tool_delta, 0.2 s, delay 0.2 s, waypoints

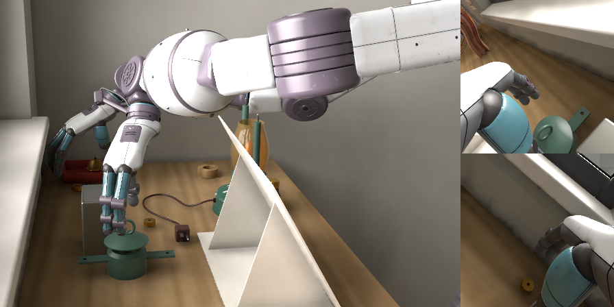R -356 535 1528, -10 99 -6, -87 -12 -48, 106, tips 21 -5 153, 34 121 155, 9 121 155. L -182 471 1110, 0 100 0, 11 0 99, 109, tips 21 7 153, 34 -123 155, 9 -123 154. Base. Camera 598, 1 30 95, 100 -3 0

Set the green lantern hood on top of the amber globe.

R500500500500500500472t500515500i500486500m500484500 L498501533500500500499t500500500i500500500m500500500 B500500500
